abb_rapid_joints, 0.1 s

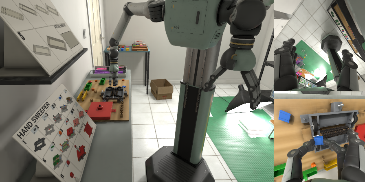R joints 69 108 -126 108 -23 7 37, 211 -525 881, 23 24 -94, 66 68 33, 20, tips 0 -21 145, 23 81 144, 0 17 147, -23 81 144. L joints -31 133 20 119 -57 23 -125, 455 359 1159, 0 0 -100, 0 -100 0, 126, tips 0 76 145, 23 -74 147, 0 -74 147, -23 -74 147. Torso joints 883. Base. Camera 1032 502 1400, -66 -63 -41, -69 72 0
T_ROB_R: MoveAbsJ [68.9,108.3,-125.9,108.0,-22.8,7.2,36.8], vmax, fine, tool0;
T_ROB_R: g_MoveTo 20.5;
T_ROB_R: Set_thumb [0.0,-20.9,144.9];
T_ROB_R: Set_index [23.0,81.3,143.9];
T_ROB_R: Set_middle [0.0,17.3,146.6];
T_ROB_R: Set_ring [-23.0,80.5,143.9];
T_ROB_L: MoveAbsJ [-30.6,133.0,20.5,118.5,-56.5,23.2,-125.0], vmax, fine, tool0;
T_ROB_L: g_MoveTo 126.1;
T_ROB_L: Set_thumb [0.0,75.7,144.9];
T_ROB_L: Set_index [23.0,-74.1,146.5];
T_ROB_L: Set_middle [0.0,-74.1,146.5];
T_ROB_L: Set_ring [-23.0,-74.1,146.5];
Set_torso [883.0];
Set_base [0.0,0.0,0.0];

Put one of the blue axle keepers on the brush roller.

T_ROB_R: MoveAbsJ [69.0,106.4,-128.9,106.6,-19.3,7.1,37.1], vmax, fine, tool0;
T_ROB_R: g_MoveTo 5.9;
T_ROB_R: Set_thumb [0.0,-14.5,143.1];
T_ROB_R: Set_index [23.0,79.6,144.8];
T_ROB_R: Set_middle [0.0,7.5,143.5];
T_ROB_R: Set_ring [-23.0,78.0,145.2];
T_ROB_L: MoveAbsJ [-30.6,133.0,20.4,118.6,-56.5,23.1,-125.0], vmax, fine, tool0;
Set_base [0.0,-0.2,0.0];
